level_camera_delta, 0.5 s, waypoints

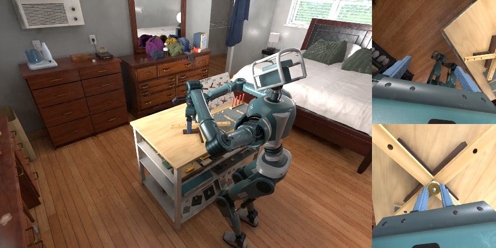R 141 879 1366, -7 100 3, -92 -7 38, 29. L 45 591 890, 0 100 0, 23 0 97, 110. Base. Camera 978, 1 55 83, 100 -3 0

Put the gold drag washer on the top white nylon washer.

R497507501497500493471 L500501501500500500500 B500500500
